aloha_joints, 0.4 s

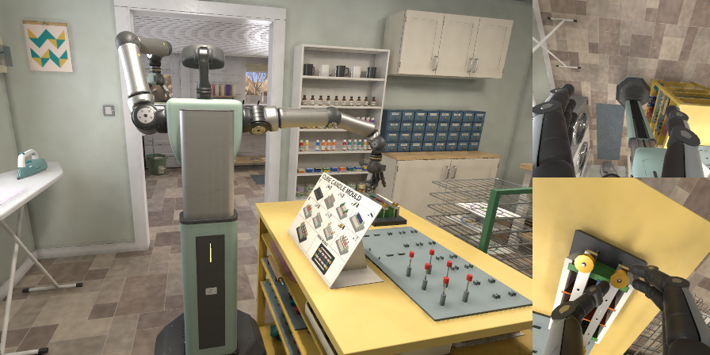R joints 50 100 -93 38 -67 37 96, 76 -871 951, -2 1 -100, 48 -88 -2, 32, tips 0 -26 145, 23 22 146, 0 24 146, -23 90 139. L joints 159 15 -144 84 -83 66 -142, 507 225 1359, 0 0 -100, 0 -100 0, 126, tips 0 76 145, 23 -74 147, 0 -74 147, -23 -74 147. Torso joints 786. Base. Camera -1354 72 1432, 94 -24 -26, -24 -97 3
[2.779, 0.268, -2.520, 1.463, -1.454, 1.147, -2.475, 1.00, 0.000, 0.076, 0.145, 0.023, -0.074, 0.147, 0.000, -0.074, 0.147, -0.023, -0.074, 0.147, 0.868, 1.751, -1.624, 0.658, -1.178, 0.646, 1.675, 0.25, 0.000, -0.026, 0.145, 0.023, 0.022, 0.146, 0.000, 0.024, 0.146, -0.023, 0.090, 0.139, 0.786, 0.000, 0.000, 0.000]

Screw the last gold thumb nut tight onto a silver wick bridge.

[2.780, 0.269, -2.520, 1.464, -1.454, 1.147, -2.475, 1.00, 0.000, 0.076, 0.145, 0.023, -0.074, 0.147, 0.000, -0.074, 0.147, -0.023, -0.074, 0.147, 0.591, 1.790, -1.524, 0.775, -0.976, 0.748, 0.955, 0.28, 0.000, -0.027, 0.145, 0.023, 0.025, 0.147, 0.000, 0.026, 0.146, -0.023, 0.101, 0.130, 0.786, 0.000, 0.000, 0.000]
